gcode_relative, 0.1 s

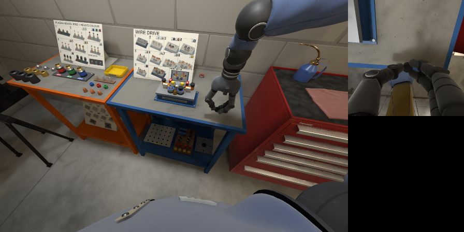R 538 -252 83, 0 0 -100, -32 -95 0, 11, tips 0 -16 176, 15 17 178, -15 18 178. Base. Camera 131 -13 536, 63 -4 -77, -7 -100 0

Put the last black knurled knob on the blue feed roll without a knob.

G91 G1 X11.5 Y15.8 Z11.7 A0.0 B0.0 C1.5 S0.0
